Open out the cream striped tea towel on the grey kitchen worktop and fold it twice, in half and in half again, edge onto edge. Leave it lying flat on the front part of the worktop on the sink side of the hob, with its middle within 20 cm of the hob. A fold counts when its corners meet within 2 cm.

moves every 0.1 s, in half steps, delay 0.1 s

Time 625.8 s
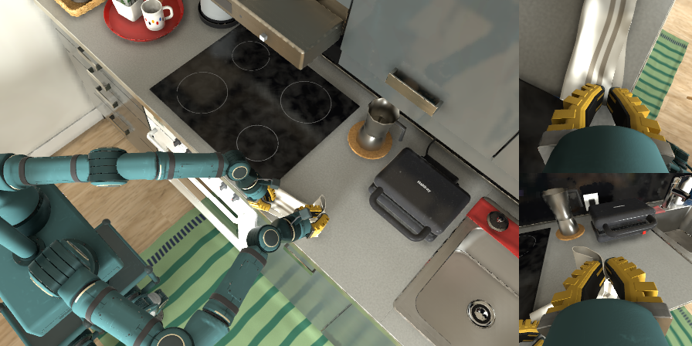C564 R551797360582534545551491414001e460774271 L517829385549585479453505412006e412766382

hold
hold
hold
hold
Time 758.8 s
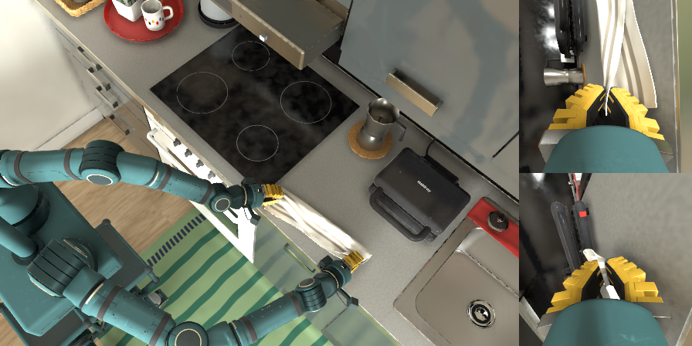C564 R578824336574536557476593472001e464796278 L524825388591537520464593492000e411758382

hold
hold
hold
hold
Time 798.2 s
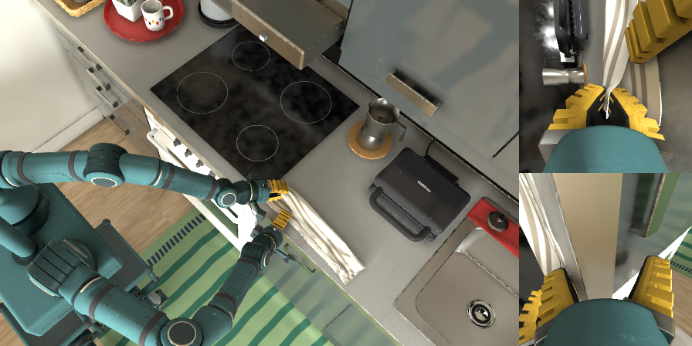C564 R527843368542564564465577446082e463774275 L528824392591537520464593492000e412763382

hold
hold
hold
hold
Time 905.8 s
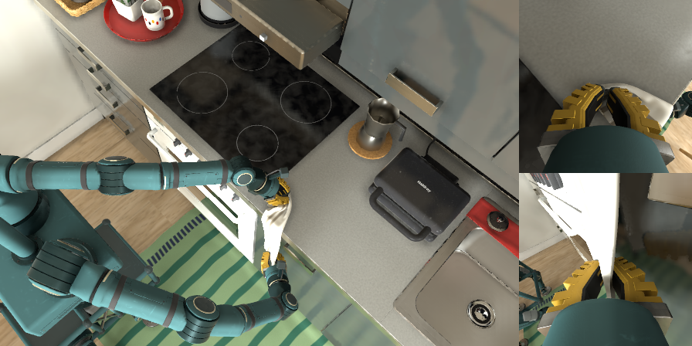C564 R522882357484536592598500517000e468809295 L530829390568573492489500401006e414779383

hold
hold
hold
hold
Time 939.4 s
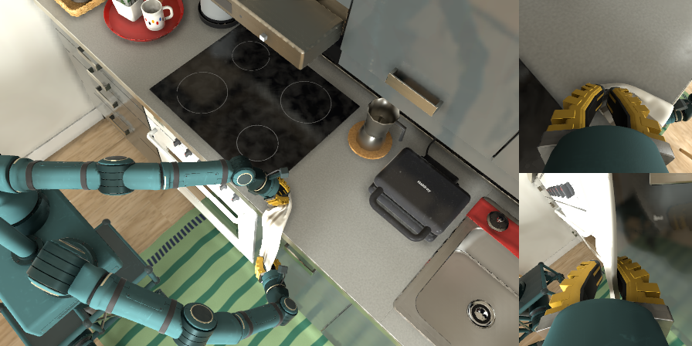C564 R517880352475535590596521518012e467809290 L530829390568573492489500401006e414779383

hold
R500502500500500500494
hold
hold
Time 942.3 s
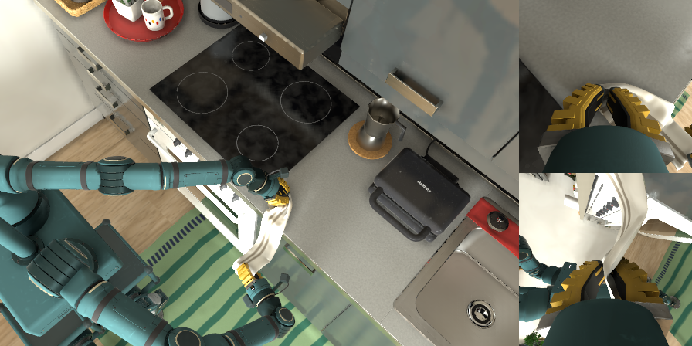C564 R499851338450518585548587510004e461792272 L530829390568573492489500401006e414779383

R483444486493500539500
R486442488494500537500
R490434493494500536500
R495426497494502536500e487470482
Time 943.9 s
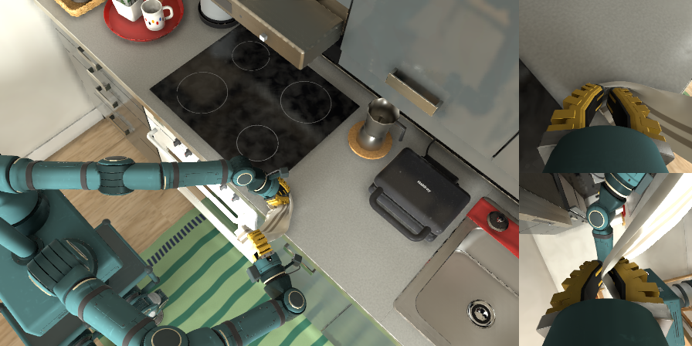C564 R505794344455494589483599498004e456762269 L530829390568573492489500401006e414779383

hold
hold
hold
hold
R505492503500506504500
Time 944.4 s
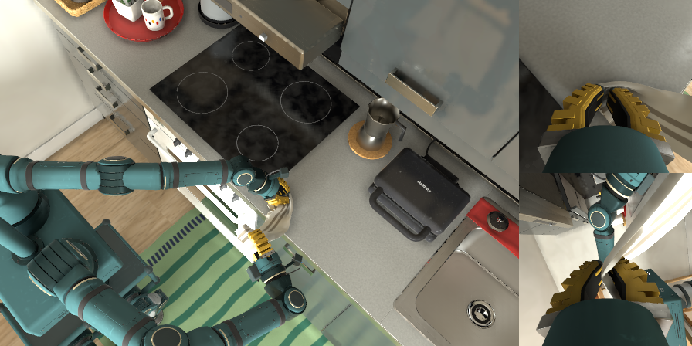C564 R505794345455494589483598498004e456762269 L530829390568573492489500401006e414779383

R510482503500512509500
R518466505500518513500
R524458506499524518500
R526454507502526522500
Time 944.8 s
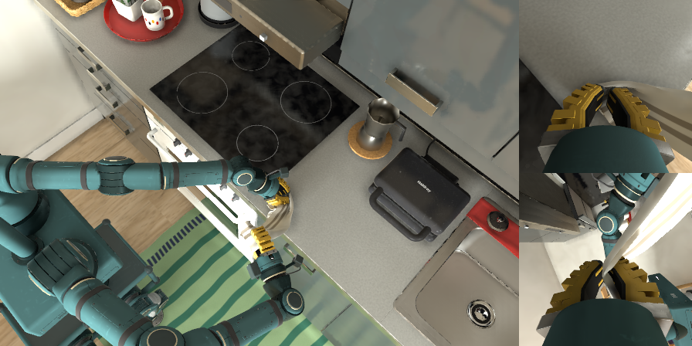C564 R507789345464491593476597500004e455759268 L530829390568573492489500401006e414779383

R527454510503526524500
R528458511504522527500
R527462512504518527500e496462516
R527466512505514528500e503442540
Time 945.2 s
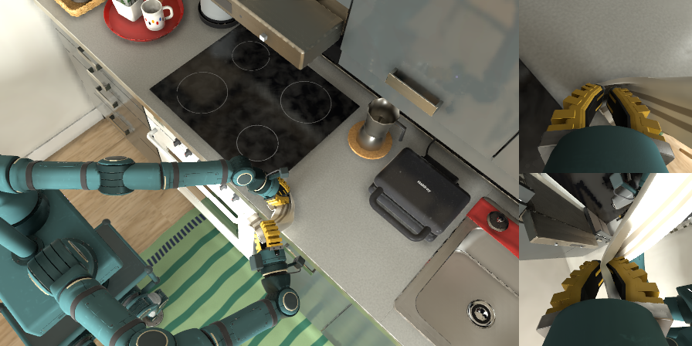C564 R512780347482485597460591507004e451753267 L530829390568573492489500401006e414779383

R526468514506512526500e506428560
R521474511504510522500e508436561
R515482506501508514500e503450549
R508492502e501474528
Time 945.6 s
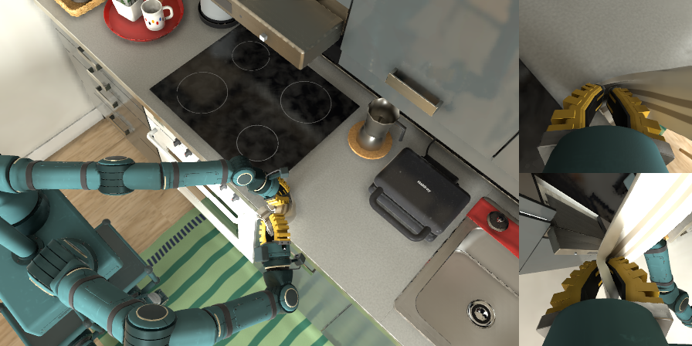C564 R517773350493480598446583513004e452741277 L530829390568573492489500401006e414779383

Re501490512
R502502501502500501500
hold
hold
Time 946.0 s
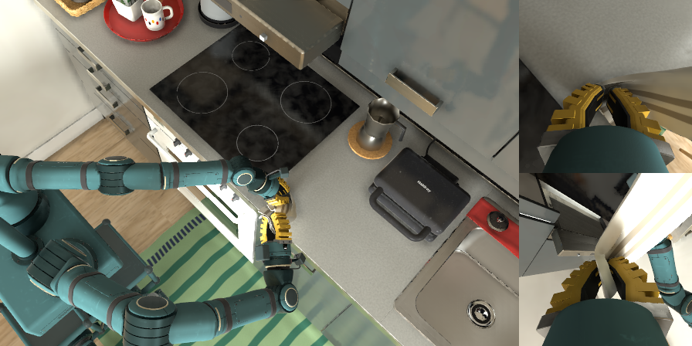C564 R517773350494479598444582514004e452737281 L530829390568573492489500401006e414779383

hold
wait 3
R512498507500504500500
R524494515500510500500e502506496
R540490526500518500500e503514490
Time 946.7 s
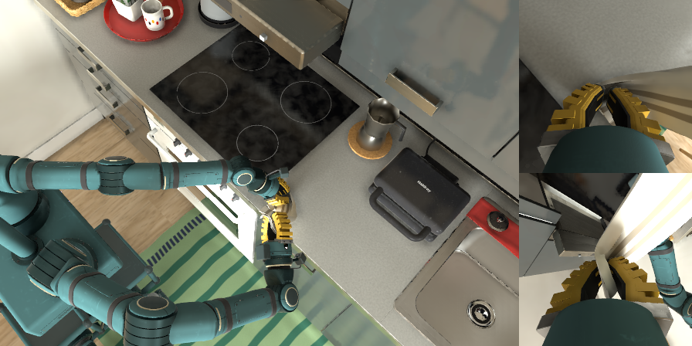C564 R519772351496479598445582515004e452738281 L530829390568573492489500401006e414779383

R554488534500526500500e506524485 L499512502502500501504
R562486540500530500500e509530487
R561486539500530500500e512524495
R552488535500526500500 L499508502
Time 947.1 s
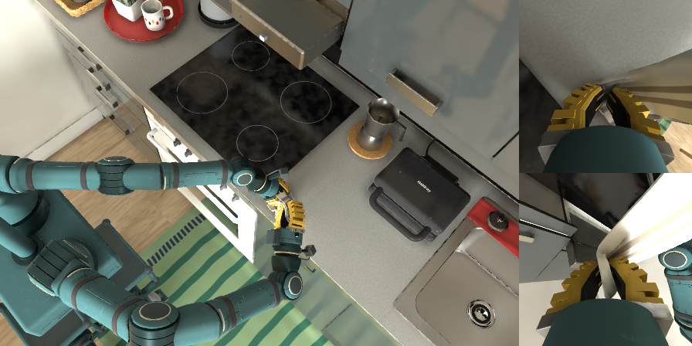C564 R529770358513479597448582525004e454742278 L530829390568573493489500401009e414779383

R542490527500520500500 L497502501
R525494516499512502500 L493492501
R511494508499508502500 L487480502
R502486508500508500500 L475468509500498500500
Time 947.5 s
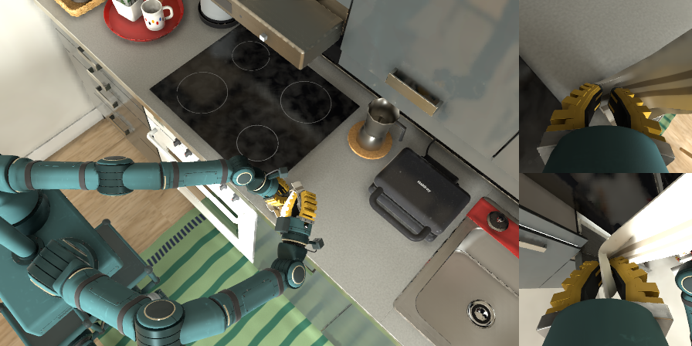C564 R537768363524479595451582530004e456745280 L529828390568573493489500401011e414777381

R502480513500508500500 L460466515
R505472516500510500500 L446466521
R506468519500512500500 L439468521
R506466519500514500500 L435466524
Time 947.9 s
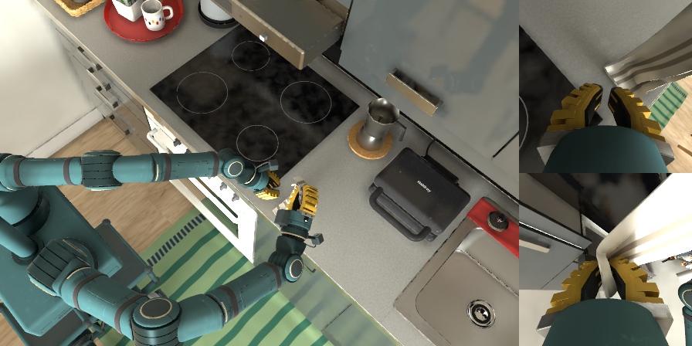C564 R538764365530479593453582533004e455742280 L520821393568573493490500401011e411760377

R503466520500514500500 L437466525
R499470522500512500500e490476510 L438468526e465422515
R494470528500510500500 L436472527e462428520
R484474534498508499500 L435476528e462432529
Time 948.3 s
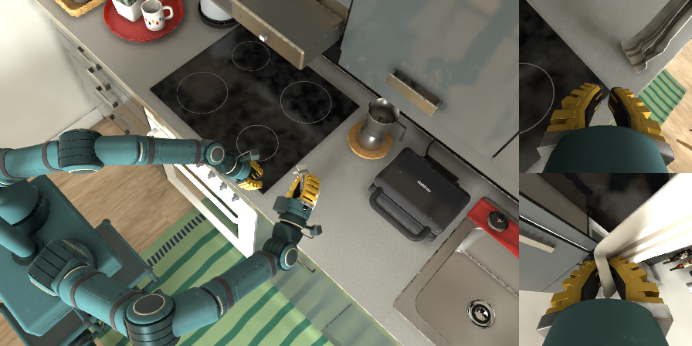C564 R538757370538479590456582538004e453738281 L507815398568573493489501401011e403740380

R475476539500508500500 L433478532e460436537
R471476541500508500500 L435480533e459442542
R469478540500508500500 L435484533e458448544
R470476543500506500500 L436482531e457450543
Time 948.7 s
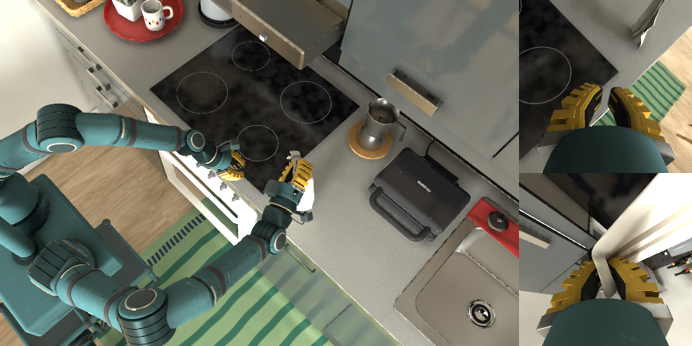C564 R533752378543480588459582540004e451734283 L493810404568573493489501401011e395727387

R471480541500506500500 L438482530
R477484531 L451486524
R484490521500502500500 L466492516
R494494511 L483498507
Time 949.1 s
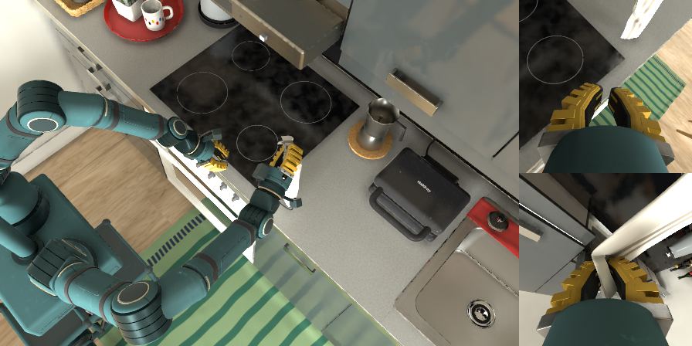C564 R527748385547480586460582541004e449730285 L482807409568573493490501401011e386718395

hold
R500500500
hold
L500500500
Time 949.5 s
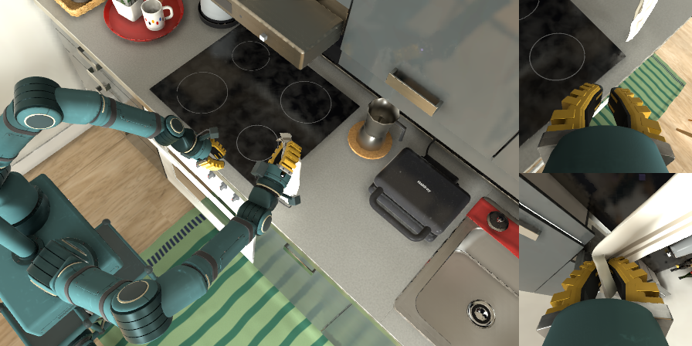C564 R527747386547480586460582541004e449729286 L480807410568573493489500401011e385716397

hold
hold
R498498499
hold
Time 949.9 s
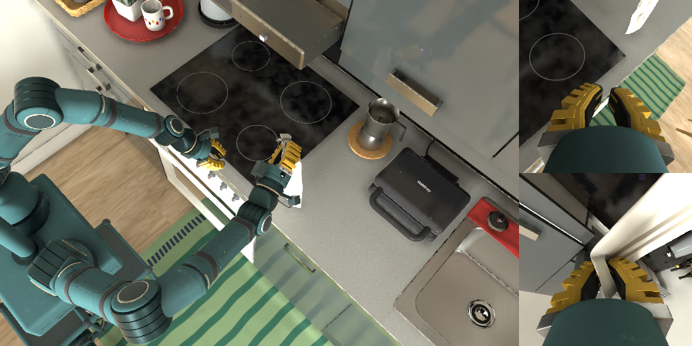C564 R527747386547480586460582541004e449729286 L480807410568573493489500401011e385716397

hold
hold
hold
hold
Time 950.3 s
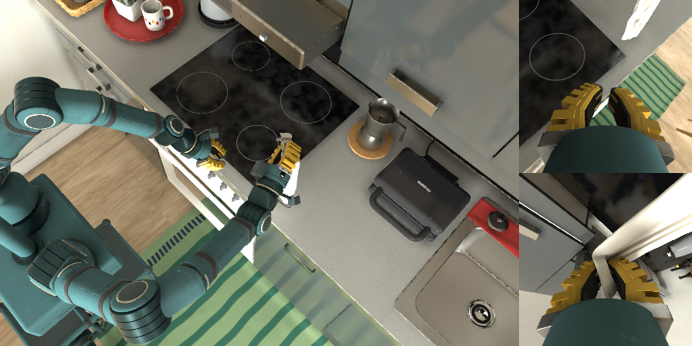C564 R527747386547480586460582541004e449729286 L480807410568573493489500401011e385716397

hold
hold
hold
hold
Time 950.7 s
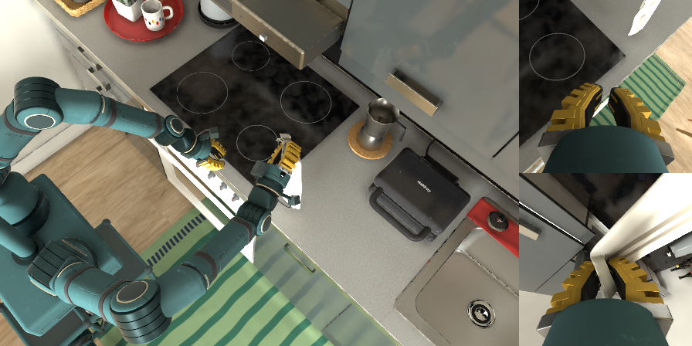C564 R527747386547480586460582541004e449729286 L480807410568573493489500401011e385716397

hold
hold
hold
hold
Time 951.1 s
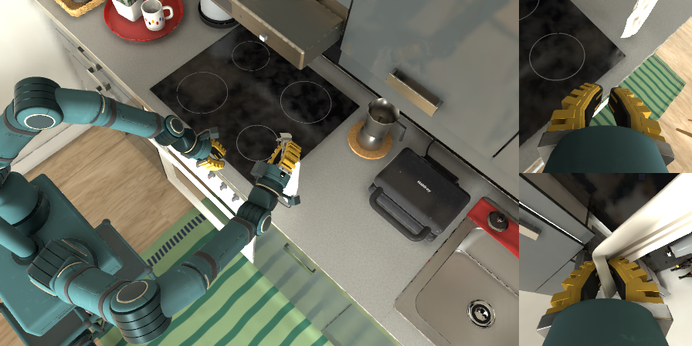C564 R527747386547480586460582541004e449729286 L480807410568573493489500401011e385716397

hold
hold
hold
hold
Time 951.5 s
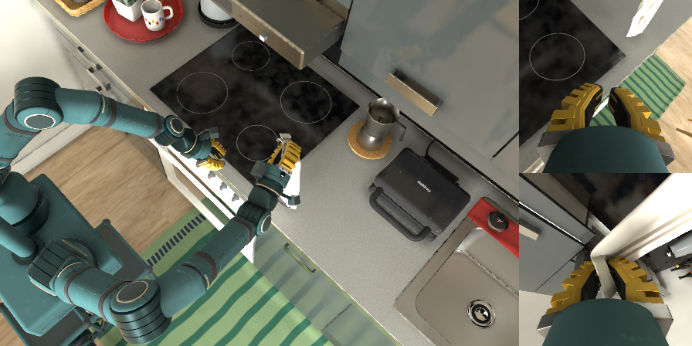C564 R527747386547480586460582541004e449729286 L480807410568573493489500401011e385716397

hold
hold
hold
hold
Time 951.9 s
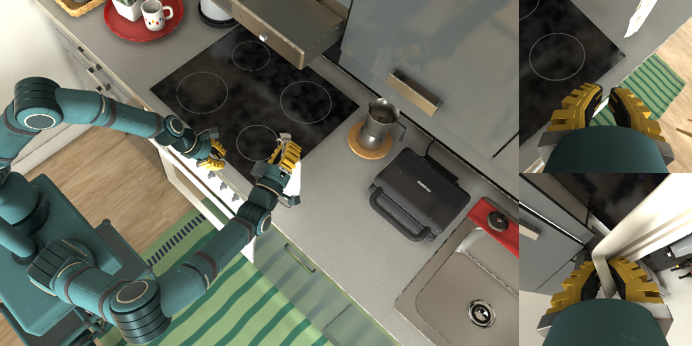C564 R527747386547480586460582541004e449729286 L480807410568573493489500401011e385716397

hold
hold
hold
hold
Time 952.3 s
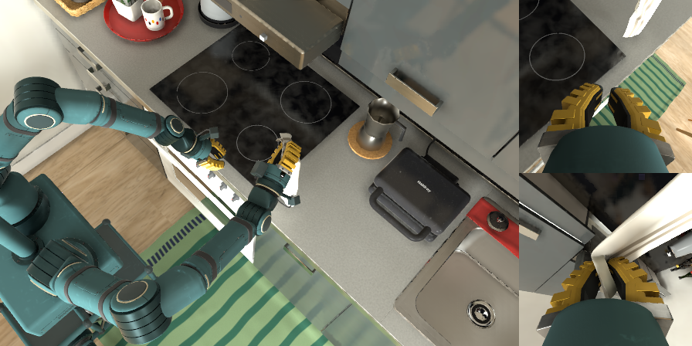C564 R527747386547480586460582541004e449729286 L480807410568573493489500401011e385716397

hold
hold
hold
hold
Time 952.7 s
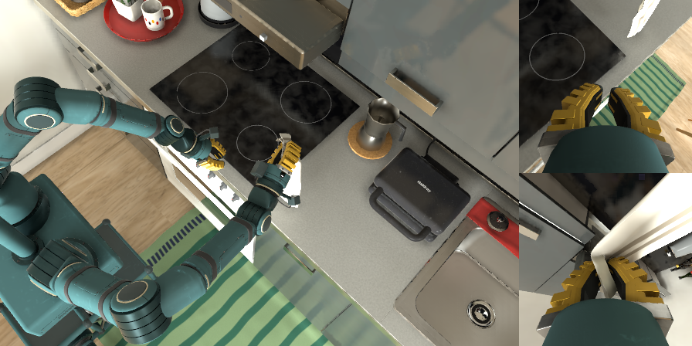C564 R527747386547480586460582541004e449729286 L480807410568573493489500401011e385716397

hold
hold
hold
hold
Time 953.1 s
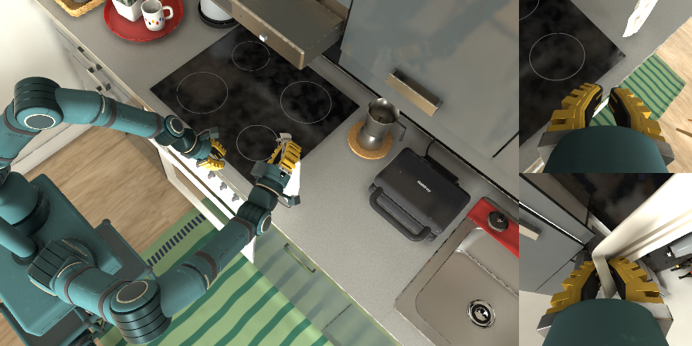C564 R527747386547480586460582541004e449729286 L480807410568573493489500401011e385716397

hold
hold
hold
hold
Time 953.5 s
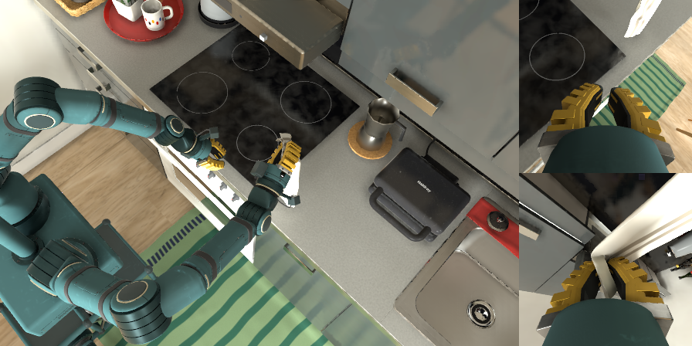C564 R527747386547480586460582541004e449729286 L480807410568573493489500401011e385716397

hold
hold
hold
hold
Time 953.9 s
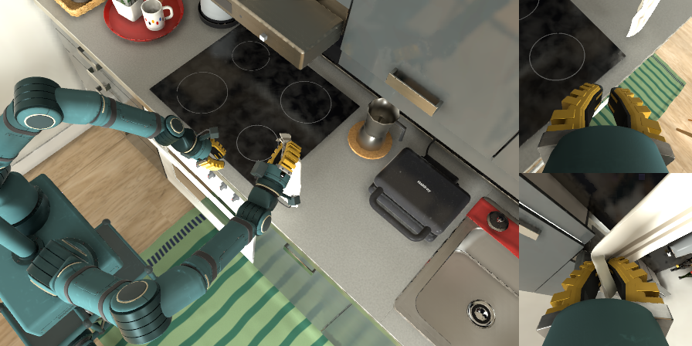C564 R527747386547480586460582541004e449729286 L480807410568573493489500401011e385716397

hold
hold
hold
hold
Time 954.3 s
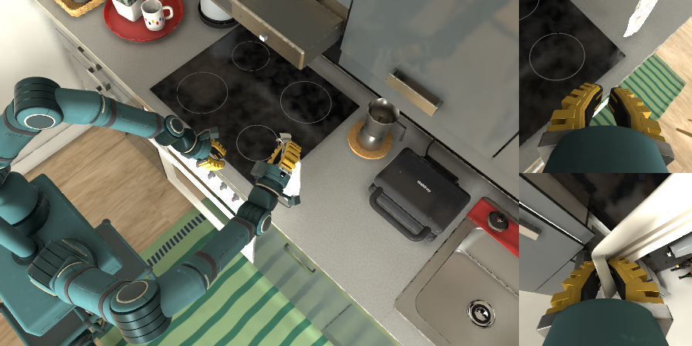C564 R527747386547480586460582541004e449729286 L480807410568573493489500401011e385716397

hold
hold
hold
hold
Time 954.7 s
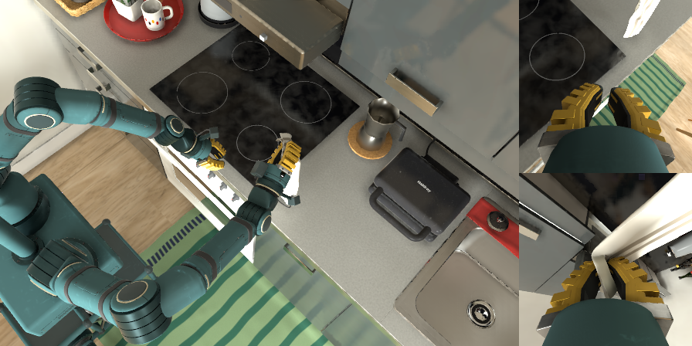C564 R527747386547480586460582541004e449729286 L480807410568573493489500401011e385716397

hold
hold
hold
hold
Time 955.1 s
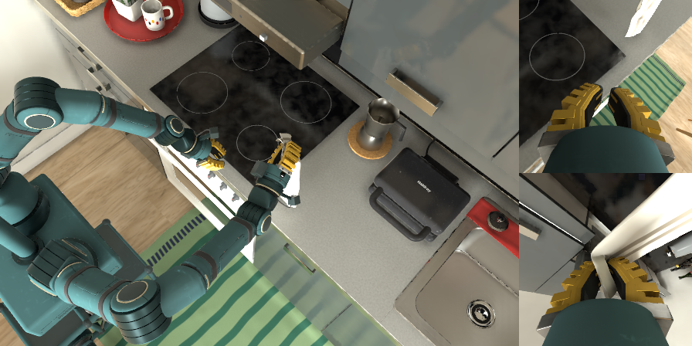C564 R527747386547480586460582541004e449729286 L480807410568573493489500401011e385716397

hold
hold
hold
hold
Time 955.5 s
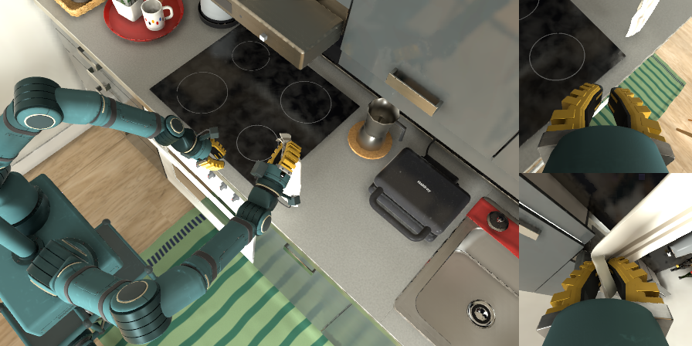C564 R527747386547480586460582541004e449729286 L480807410568573493489500401011e385716397

hold
hold
hold
hold
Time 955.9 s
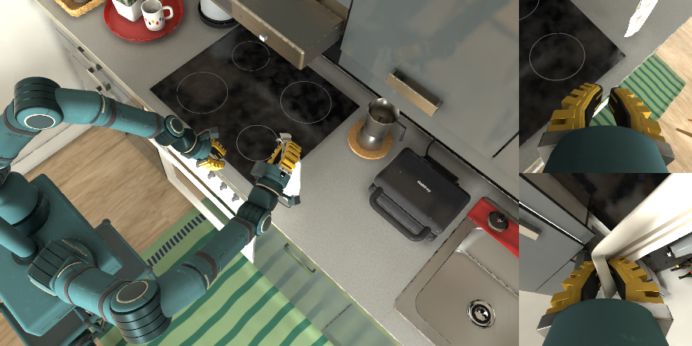C564 R527747386547480586460582541004e449729286 L480807410568573493489500401011e385716397

hold
hold
hold
hold
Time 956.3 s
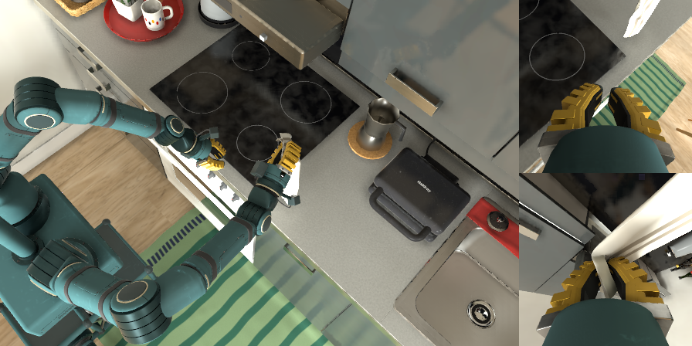C564 R527747386547480586460582541004e449729286 L480807410568573493489500401011e385716397

hold
hold
hold
hold
hold
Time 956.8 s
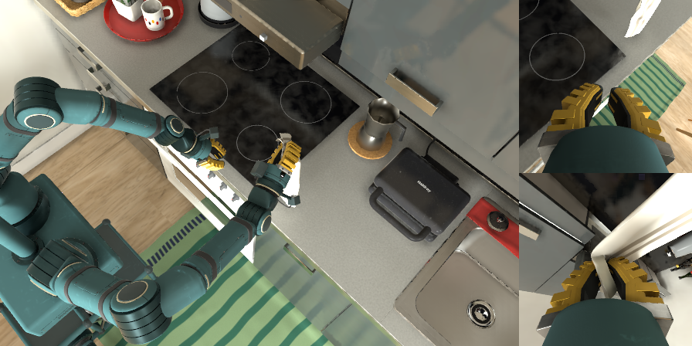C564 R527747386547480586460582541004e449729286 L480807410568573493489500401011e385716397

hold
hold
hold
hold
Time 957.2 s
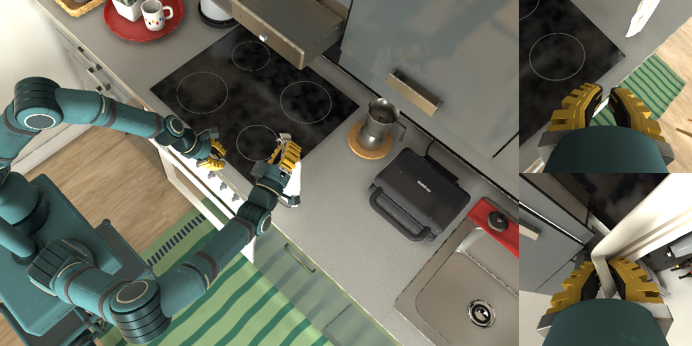C564 R527747386547480586460582541004e449729286 L480807410568573493489500401011e385716397

hold
R496502495502502501500
R490504493504504502500
R480506487506508506500
R475508484509510509500
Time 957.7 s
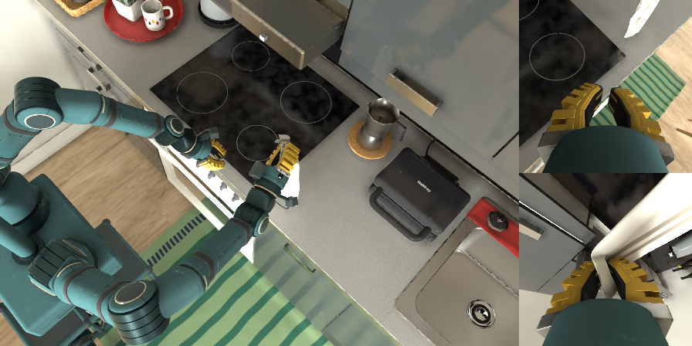C564 R525748385548479585460581543004e448728285 L480807410568573493489500401011e385717397

R475514482512510511500
R483518484513510509500
R499526488513510509500e506506501
R515530492513508509500
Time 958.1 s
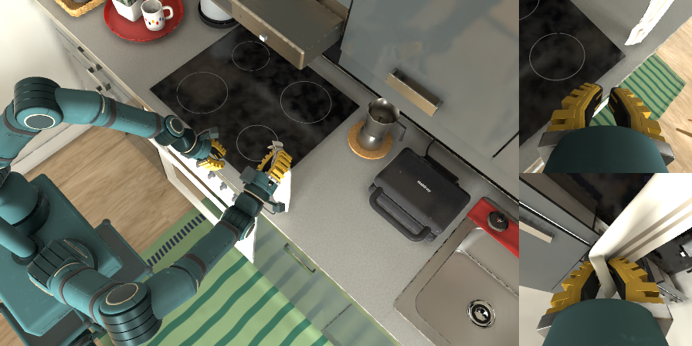C564 R521751381556476579458574552004e445726284 L480807410568573493489500401011e385717397

R528532499511506508500
R536536497511506508500
R539538496511506508500
R540538497513504509500
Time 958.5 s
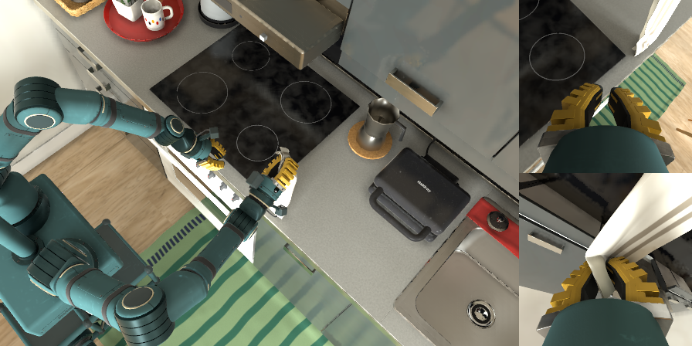C564 R527758381561473574456567560004e450732284 L480807410568573493489500401011e385716397

R541536495513504509500e533548502
R543538496511502508500e531548505
R544538494511502508500e529548504
R544538494513502509500
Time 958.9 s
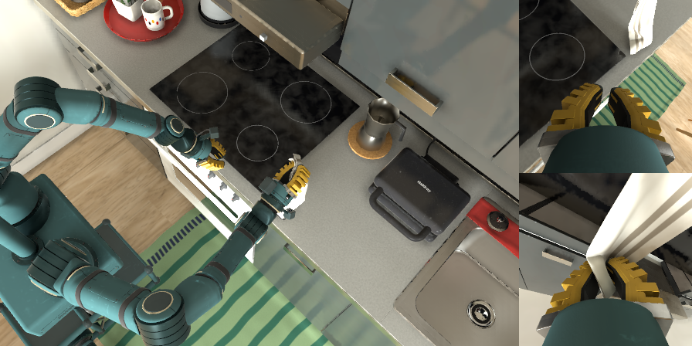C564 R535765380565471570454558567004e457742284 L480807410568573493489500401011e385716397

R541536490513502509500
R541538488511502508500
R540538485511502508500
R539536482511502508500
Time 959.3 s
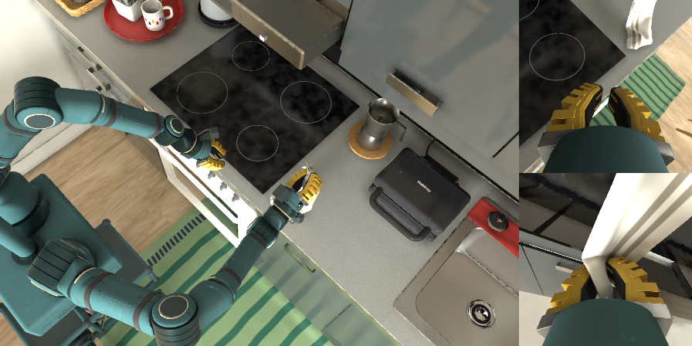C564 R544773378567469567451549572004e463753284 L480807410568573493489500401011e385716397

R539536478511500508500e513564489
R537534477512500507500
R538536472512500507500
R536534472511500508500
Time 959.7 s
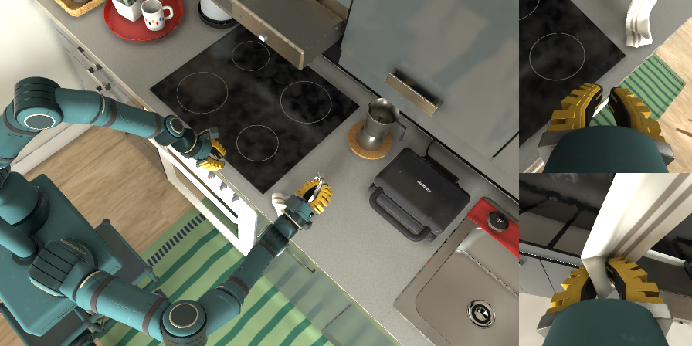C564 R552780374569467564449540576004e466766283 L480807410568573493489501401011e385717397

R533532468510500507500
R528530465509500505500
R526530460509502505500e498524492
R524528456506502506500e498516492
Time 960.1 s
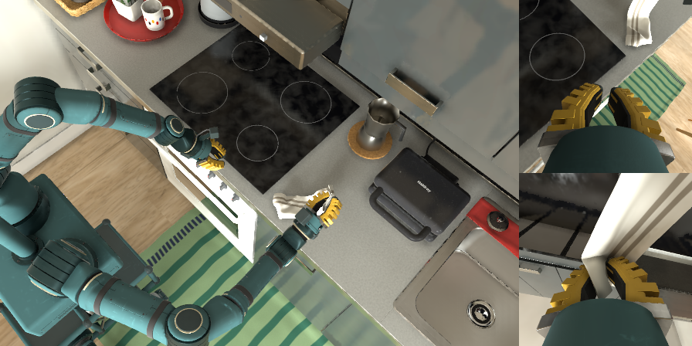C564 R559787367571466562447532579004e467774282 L480807410568573493489500401011e385716397

R522526459504500505500e498518492
R520524463505500503500e498518495
R514518474505500503500
R508512481
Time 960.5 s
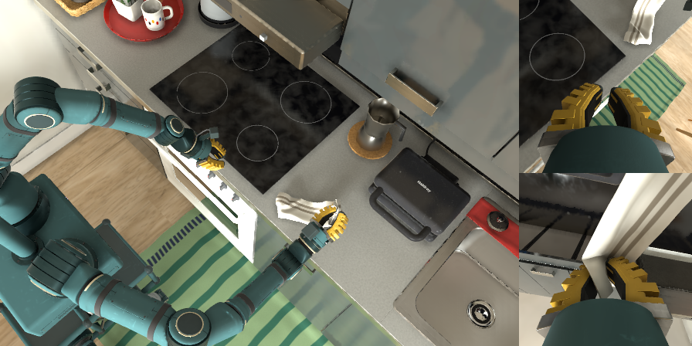C564 R563792359572465560447527580004e466778281 L480807410568573493489500401011e385716397

R503504490502500501500
hold
R502500501
hold
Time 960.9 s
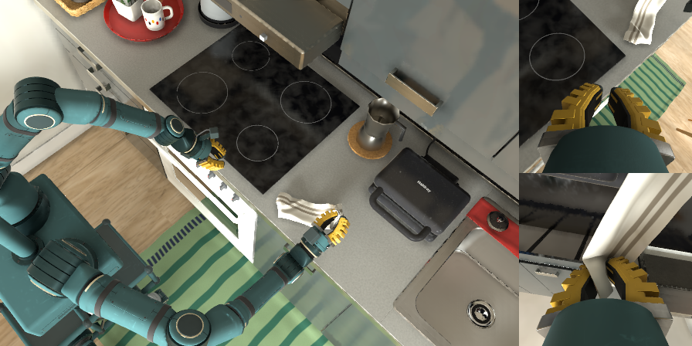C564 R564793357572465560446526580004e466779280 L480807410568573493489500401011e385717397

hold
hold
R498492504
R494480508
R491464513498500499500
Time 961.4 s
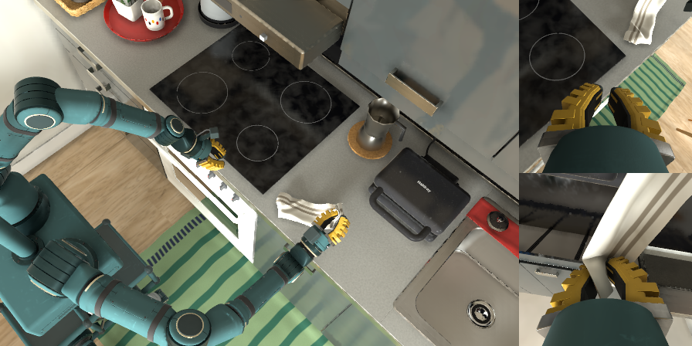C564 R564792358572465560446526580004e466779280 L480807410568573493489500401011e385717397

R487452516496500498500e496466498
R484438521e496454500
R482434525496500498500e495452502
R479432527e493454501
